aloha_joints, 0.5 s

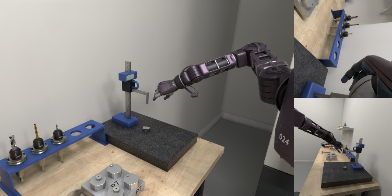R joints 70 118 -90 119 41 -25 7, 333 -546 252, 24 -61 -76, 95 30 6, 30, tips 13 10 104, 12 69 105, 5 37 62, -9 34 55, -18 33 50. Torso joints 828. Camera 544 381 623, -15 -92 -36, -99 15 3
[1.230, 2.062, -1.574, 2.072, 0.713, -0.437, 0.119, 0.38, 0.013, 0.010, 0.104, 0.012, 0.069, 0.105, 0.005, 0.037, 0.062, -0.009, 0.034, 0.055, -0.018, 0.033, 0.050, 0.828]

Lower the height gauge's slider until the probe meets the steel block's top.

[0.502, 2.137, -1.122, 1.834, 1.007, 0.119, -0.173, 0.37, 0.012, 0.010, 0.104, 0.012, 0.069, 0.105, 0.005, 0.037, 0.062, -0.009, 0.033, 0.055, -0.017, 0.033, 0.049, 0.830]
